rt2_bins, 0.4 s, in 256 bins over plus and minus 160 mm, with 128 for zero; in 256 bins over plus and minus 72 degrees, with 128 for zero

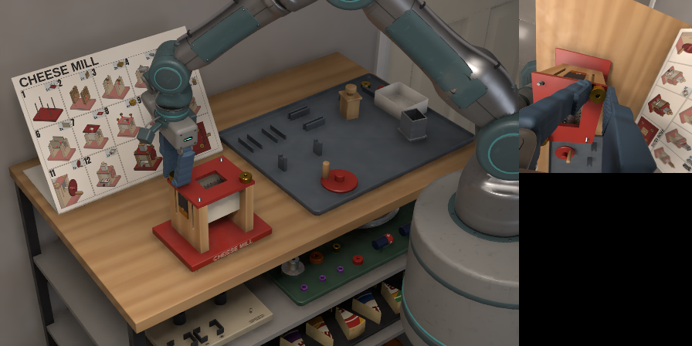R 484 434 153, 10 0 -100, 100 0 10, 24. Base. Camera -759 1073 1165, 67 -46 -59, -56 -83 1

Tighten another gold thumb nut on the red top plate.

0 127 125 128 128 128 102 255 128 128 128
